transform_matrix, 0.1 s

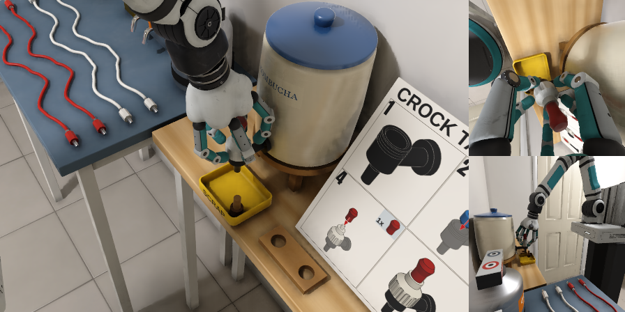R 528 72 129, 29 -5 -96, 57 -79 21, 49, tips 0 -32 145, 31 -10 147, 21 26 147, -17 27 146, -30 -9 145. Camera 297 -422 701, 28 61 -74, 92 -39 3
matrix: 0.771 0.569 0.287 0.528 0.605 -0.795 -0.050 0.072 0.199 0.212 -0.957 0.129; gripper: 0.049; thumb: 0.000 -0.032 0.145; index: 0.031 -0.010 0.147; middle: 0.021 0.026 0.147; ring: -0.017 0.027 0.146; little: -0.030 -0.009 0.145

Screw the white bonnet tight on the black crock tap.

matrix: 0.770 0.567 0.294 0.525 0.605 -0.795 -0.048 0.071 0.206 0.215 -0.955 0.157; gripper: 0.056; thumb: 0.000 -0.035 0.146; index: 0.034 -0.011 0.147; middle: 0.021 0.029 0.147; ring: -0.021 0.029 0.147; little: -0.035 -0.012 0.147
